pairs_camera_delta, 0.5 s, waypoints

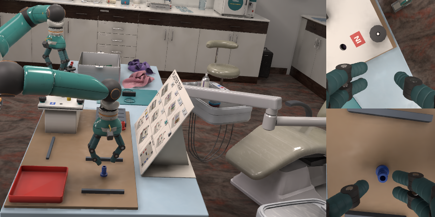R -186 162 1291, -10 93 36, -95 1 -30, 29, tips 0 -24 146, 12 23 147, -12 23 146. L -463 -175 1719, -11 92 37, -91 -24 33, 33, tips 0 26 145, 12 -25 146, -12 -24 146. Base. Camera 720, 10 -92 -37

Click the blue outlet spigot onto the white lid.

R: position x=-5 y=+35 z=+16 rotation rx=-0.1 ry=+0.0 rz=+0.0 grip=-5 thumb thumb_x=+0 thumb_y=+5 thumb_z=+0 index index_x=+0 index_y=-4 index_z=+0 middle middle_x=+0 middle_y=-4 middle_z=+0 | L: position x=+0 y=+0 z=+0 thumb thumb_x=+0 thumb_y=+0 thumb_z=+0 index index_x=+0 index_y=+0 index_z=+0 middle middle_x=+0 middle_y=+0 middle_z=+0
